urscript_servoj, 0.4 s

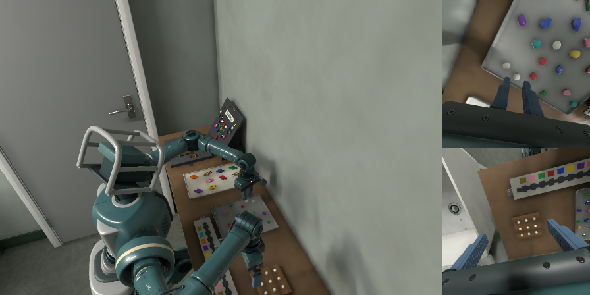R joints -10 123 30 112 -53 92 -145, 353 -326 237, 0 0 -100, 0 100 0, 110. L joints 91 25 -89 82 -89 91 -14, 521 103 54, 0 0 -100, -94 -34 0, 23. Torso joints 253. Base. Camera 157 -792 1124, 21 75 -63, 95 -31 -5
servoj([-0.1725, 2.1531, 0.5226, 1.9552, -0.9266, 1.6106, -2.5373]) # right
rq_move(0) # right
servoj([1.5905, 0.4414, -1.5560, 1.4273, -1.5561, 1.5916, -0.2357]) # left
rq_move(202) # left
set_torso([0.253])
set_base([0.000, 0.000, 0.0000])

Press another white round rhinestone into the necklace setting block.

servoj([1.5787, 0.4428, -1.5616, 1.4334, -1.5659, 1.5796, -0.2232]) # left
